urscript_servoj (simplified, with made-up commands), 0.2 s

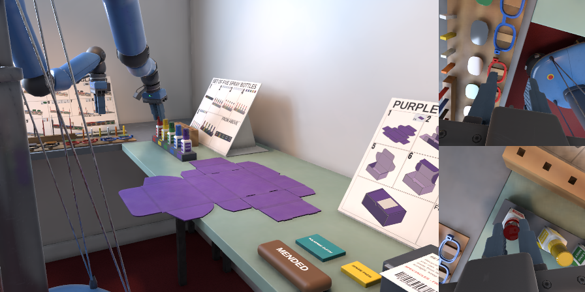R joints -31 40 47 -8 -72 31, 641 86 112, 29 1 -96, 4 -100 0, 20. L joints 9 12 100 0 -112 -40, 495 278 146, 0 0 -100, -53 -85 0, 38. Torso joints 709. Base. Camera -612 -866 366, 86 45 -24, 47 -89 -1
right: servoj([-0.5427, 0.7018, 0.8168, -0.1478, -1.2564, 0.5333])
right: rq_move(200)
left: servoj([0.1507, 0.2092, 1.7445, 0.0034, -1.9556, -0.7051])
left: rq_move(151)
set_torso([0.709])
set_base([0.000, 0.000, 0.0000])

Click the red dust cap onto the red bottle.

right: servoj([-0.5426, 0.7017, 0.8093, -0.1481, -1.2481, 0.5342])
right: rq_move(151)
set_base([0.000, 0.000, 0.0004])
